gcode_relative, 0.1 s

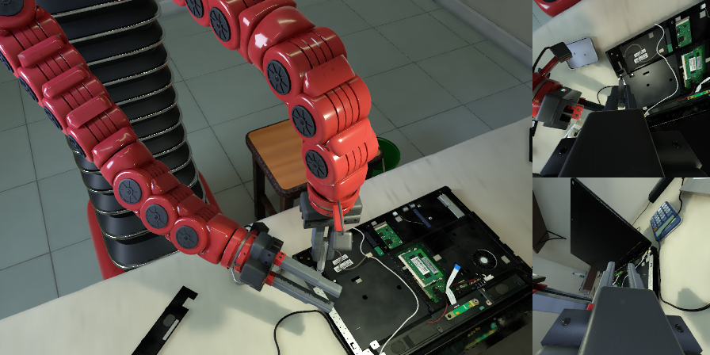R 760 172 112, 77 61 -16, 13 -40 -91, 24. L 693 199 123, 0 -1 -100, 30 95 -1, 10. Camera 1018 -49 763, -60 27 -75, 43 91 -1

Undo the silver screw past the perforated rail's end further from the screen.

T2 G91 G1 X0.0 Y0.0 Z0.0 A0.0 B0.0 C0.0 S0.0
